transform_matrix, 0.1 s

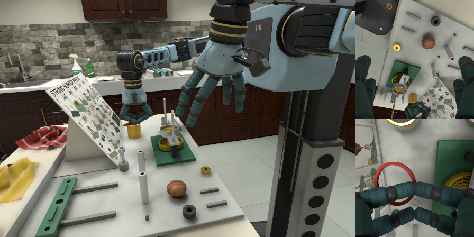R 521 -29 110, 1 0 -100, -99 -17 0, 0, tips 18 -6 109, 19 5 108, -19 6 109, -19 -7 109. L 314 280 250, 13 -22 -97, 85 52 0, 112, tips 18 66 131, 19 -66 131, -19 -66 131, -19 66 131. Base. Camera 398 680 377, -3 -94 -34, -100 5 -4
right matrix: 0.166 -0.986 0.005 0.521 -0.986 -0.166 -0.001 -0.029 0.002 -0.005 -1.000 0.110; gripper: 0.000; thumb: 0.018 -0.006 0.109; index: 0.019 0.005 0.108; middle: -0.019 0.006 0.109; ring: -0.019 -0.007 0.109
left matrix: -0.503 0.854 0.134 0.314 0.825 0.520 -0.223 0.280 -0.260 -0.001 -0.966 0.250; gripper: 0.112; thumb: 0.018 0.066 0.131; index: 0.019 -0.066 0.131; middle: -0.019 -0.066 0.131; ring: -0.019 0.066 0.131
base: 0.000 0.000 0.000

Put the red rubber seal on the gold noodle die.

right matrix: 0.166 -0.986 0.003 0.516 -0.986 -0.166 -0.002 -0.022 0.003 -0.002 -1.000 0.132; thumb: 0.018 -0.005 0.107; index: 0.019 0.003 0.107; middle: -0.019 0.003 0.107; ring: -0.019 -0.004 0.107
left matrix: -0.502 0.854 0.134 0.314 0.825 0.520 -0.222 0.280 -0.259 -0.001 -0.966 0.250; index: 0.019 -0.065 0.131; middle: -0.019 -0.065 0.131; ring: -0.019 0.065 0.131
